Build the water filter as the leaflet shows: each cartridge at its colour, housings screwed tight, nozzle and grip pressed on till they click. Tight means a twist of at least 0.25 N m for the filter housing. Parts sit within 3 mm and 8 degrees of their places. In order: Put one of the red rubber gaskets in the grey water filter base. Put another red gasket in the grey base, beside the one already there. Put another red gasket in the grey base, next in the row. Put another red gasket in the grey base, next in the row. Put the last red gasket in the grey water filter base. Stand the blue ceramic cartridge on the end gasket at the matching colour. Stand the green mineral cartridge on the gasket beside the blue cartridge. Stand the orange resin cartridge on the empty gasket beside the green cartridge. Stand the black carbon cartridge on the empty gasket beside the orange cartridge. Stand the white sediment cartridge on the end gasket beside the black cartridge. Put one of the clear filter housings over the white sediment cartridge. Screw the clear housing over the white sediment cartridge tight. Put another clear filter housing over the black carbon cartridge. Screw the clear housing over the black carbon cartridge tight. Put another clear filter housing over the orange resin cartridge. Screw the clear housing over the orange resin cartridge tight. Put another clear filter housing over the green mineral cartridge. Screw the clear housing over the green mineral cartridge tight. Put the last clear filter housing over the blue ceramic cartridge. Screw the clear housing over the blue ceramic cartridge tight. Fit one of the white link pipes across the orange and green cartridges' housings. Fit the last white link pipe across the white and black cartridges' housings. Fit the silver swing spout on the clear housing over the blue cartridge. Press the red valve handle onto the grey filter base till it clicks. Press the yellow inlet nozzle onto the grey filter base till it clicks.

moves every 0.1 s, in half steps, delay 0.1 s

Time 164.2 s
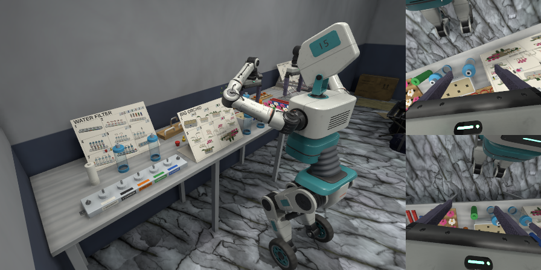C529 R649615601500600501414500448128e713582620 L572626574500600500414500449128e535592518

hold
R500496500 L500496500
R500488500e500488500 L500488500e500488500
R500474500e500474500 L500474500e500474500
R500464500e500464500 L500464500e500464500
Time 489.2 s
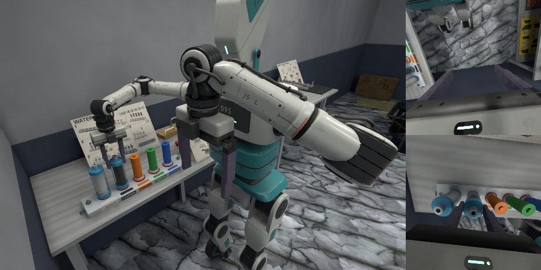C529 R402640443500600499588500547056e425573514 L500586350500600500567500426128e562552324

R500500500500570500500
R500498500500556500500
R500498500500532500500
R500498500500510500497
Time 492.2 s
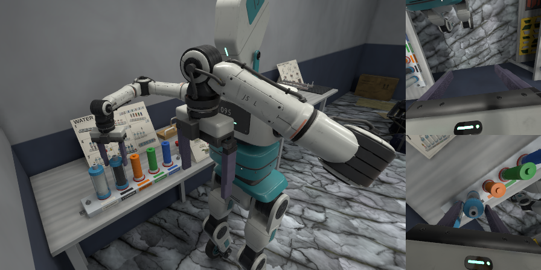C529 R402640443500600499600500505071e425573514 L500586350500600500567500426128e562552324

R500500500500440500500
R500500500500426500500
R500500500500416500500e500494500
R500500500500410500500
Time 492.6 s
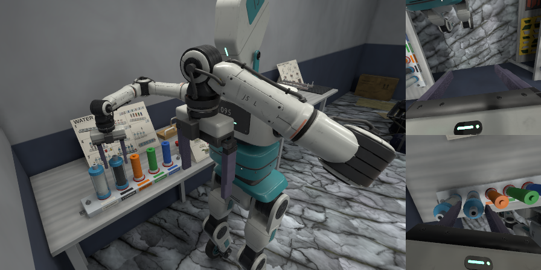C529 R402640443501600499582500557071e425573514 L500586350500600500567500426128e563551324

R500500500500406500500
R500502500500406500500
R500500500498406500500
R500500500498406500500
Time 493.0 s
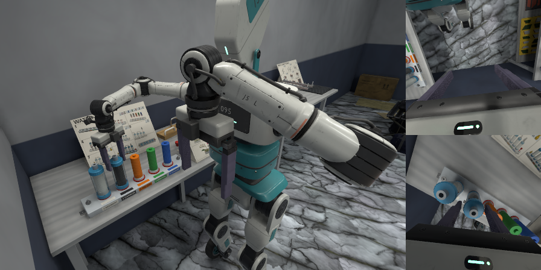C529 R402640442501600500524500597071e425573514 L500586350500600500567500426128e563551324

R500500500500406500500
R500500500500406500500e500494498 Le500500502
R500500500500406500500
R500498500500408500500
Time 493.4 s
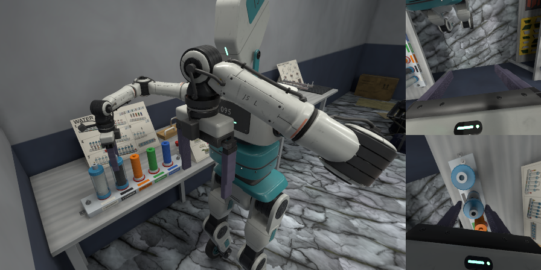C529 R402640442501600500453500589071e425573514 L500586350500600500567500426128e563551324

R500500500500406500500
R500502500500406500500
R500500500500406500500
R500500500498406500500
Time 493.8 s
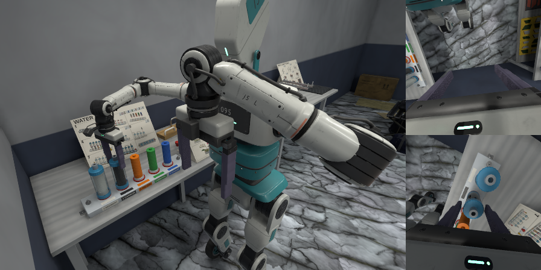C529 R402640442501600501407500535071e425574513 L500586350500600500567500426128e563551324

R500500500498406500500e502494502
R500500500500406500500
R500498500500406500500
R500500500500408500500
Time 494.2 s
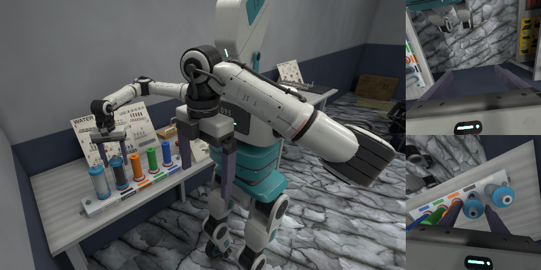C529 R402640441500600500407500464071e425573514 L500586350500600500567500426128e563552324

R500500500500408500500
R500500500500406500500
R500500500500406500500
R500500500500406500500e500494498
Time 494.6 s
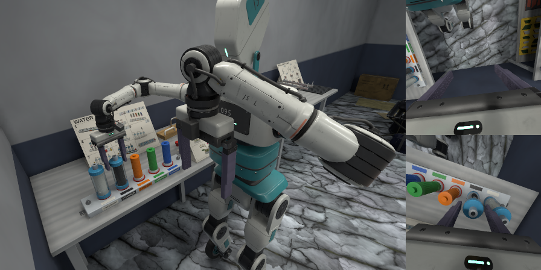C529 R403640442500600500453500412071e425574514 L500586350500600500567500426128e563552324

R500500500500406500500
R500500500500406500500
R500502502500406500500
R500500500500406500500
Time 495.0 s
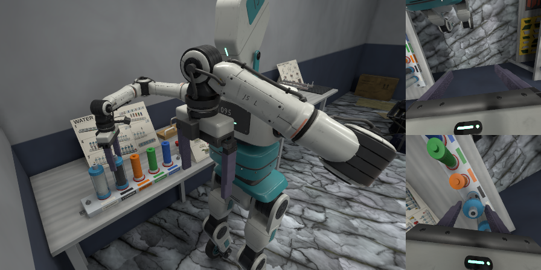C529 R403640442500600500524500403071e425574514 L500586350500600500567500426128e563551324

R500500500500408502500
R500500500500410502500
R500500500500416500500e500494498
R500500500500430500500
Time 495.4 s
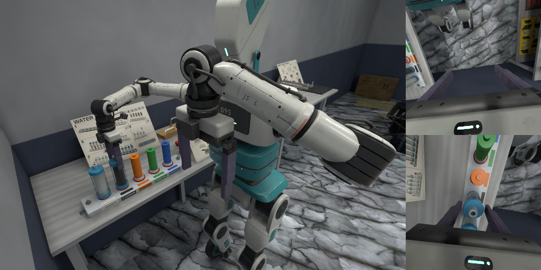C529 R403640443500600499580500440071e425574514 L500586350500600500567500426128e563551324

R500500500500460500500
hold
R500500500500498500500
hold
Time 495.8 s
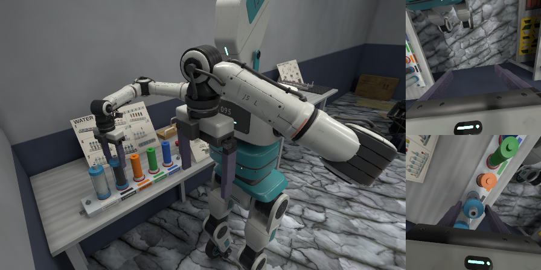C529 R403640443500600499590500456071e425573514 L500586350500600500567500426128e563551324

hold
R498500500500502500497
hold
R500500500
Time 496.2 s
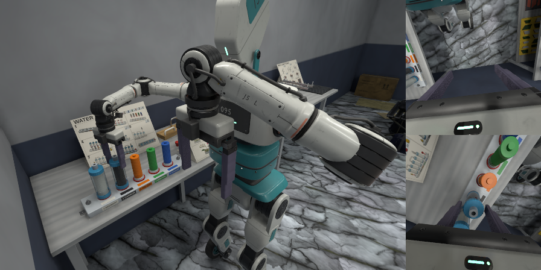C529 R402640443500600499589500455068e425573514 L500586350500600500567500426128e563551324

R502500500500500500497
hold
R500500500500500500497
hold
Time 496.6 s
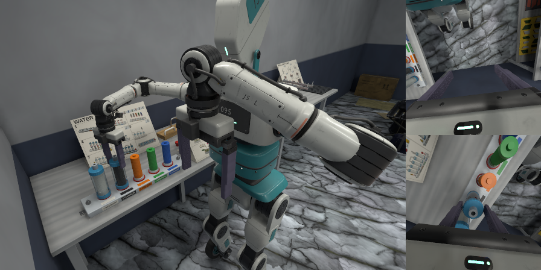C529 R403640443500600499589500455062e425573514 L500586350500600500567500426128e563551324

R500500500500500500497
hold
R500500500500500500497
hold
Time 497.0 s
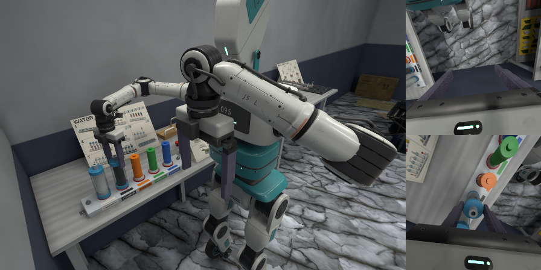C529 R402640443500600499589500455057e425573514 L500586350500600500567500426128e563551324

R500500500500500500497
hold
R500500500500500500497
R500500500500500500497
R500500500500500500497
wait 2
R500502500500510500500
R500504500500522500500
R500504500500526500500
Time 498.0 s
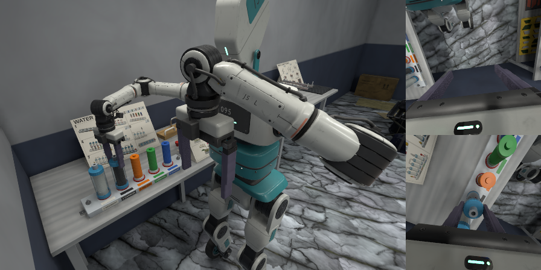C529 R402640443500600499585500448056e425574514 L500586350500600500567500426128e563551324

R500504500500530500500
R500504500500548500500
R500504500500570500500
R500504500500586500500
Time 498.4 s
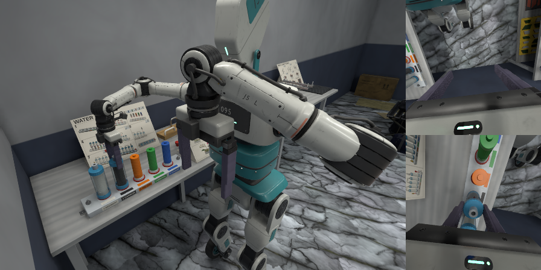C529 R403640442499600499561500421056e425574514 L500586350500600500567500426128e563551324

R500504498500596500500
R500504498500598500500e500496496
R500504498500598500500e500492498
R500502500500598500500
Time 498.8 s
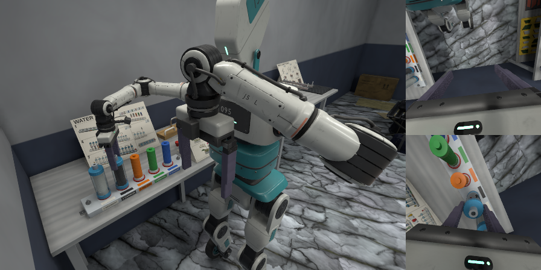C529 R403640442499600500492500400056e425573514 L500586350500600500567500426128e563551324

R500502500500598498500
R500502500500596498500
R500502498500596500500
R500502498500596500500
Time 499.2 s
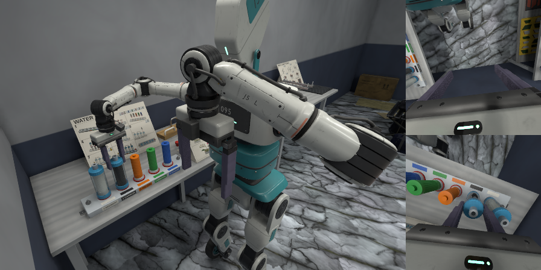C529 R403641442500600500426500432056e425574514 L500586350500600500567500426128e563551324

R500502498500596500500
R500502498500596500500e500494498 Le500502500
R500502498500596500500
R500502498500598500500
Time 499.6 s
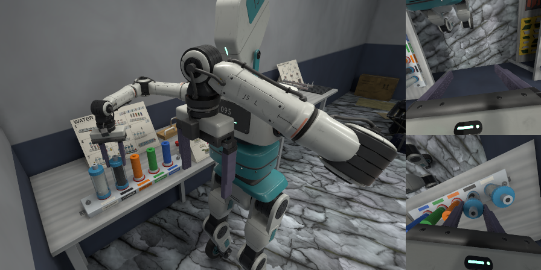C529 R402641442500600501400500500056e425573514 L500586350500600500567500426128e563551324

R500502498500598500497
R500502498500596500500
R500500498500596500500
R500500498500596500500e500494498
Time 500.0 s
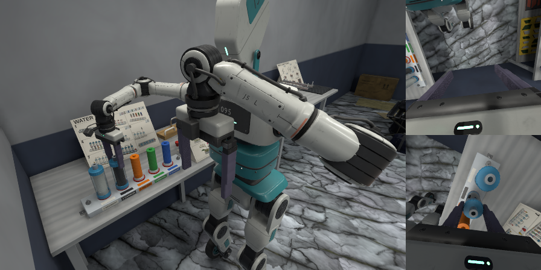C529 R402641442501600501427500568056e425574514 L500586350500600500567500426128e563551324

R500500498500596500500
R500500498500596500500
R500500498500596500500
R500500498500596500500
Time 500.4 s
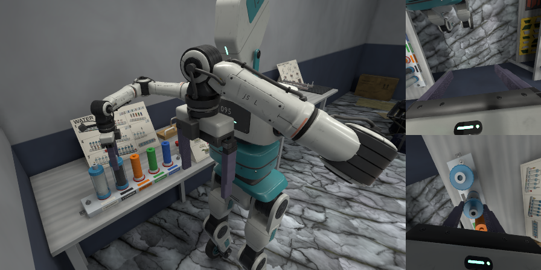C529 R402641442501600500492500600056e425573514 L500586350500600500567500426128e563551324

R500500498500598500500
R500500498500598500500e502494502
R500500498500596500500
R500500498500590500500
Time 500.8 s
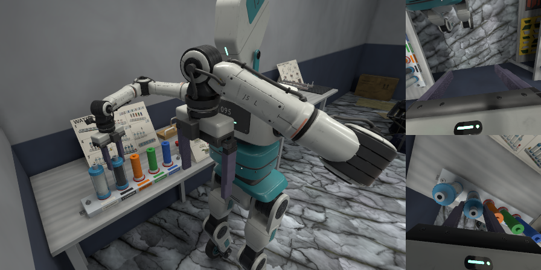C529 R402641443501600500562500579056e425573514 L500586350500600500567500426128e563551324

R500500498500584500500
R500500498500574500500
R500498498500564500500
R500498500500552500500
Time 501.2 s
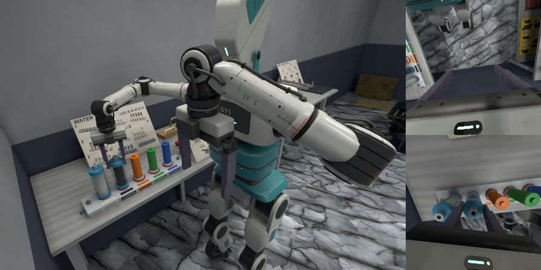C529 R402641443501600499593500535057e425573513 L500586350500600500567500426128e563551324

R498500500500540500500
R498500500500524500500
hold
hold
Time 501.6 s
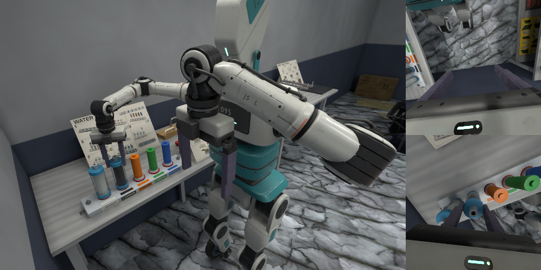C529 R402641443500600499598500518057e425573514 L500586350500600500567500426128e563551324

hold
R500500500500510500500
R500500500500516500500
R500500500500518500500
R500500500500518500500
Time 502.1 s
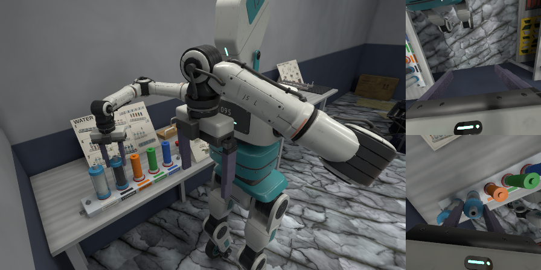C529 R402641443500600499599500512057e425574514 L500586350500600500567500426128e563551324

R500500500500518500500
R500500500500516500500
R500500500500512500500
hold
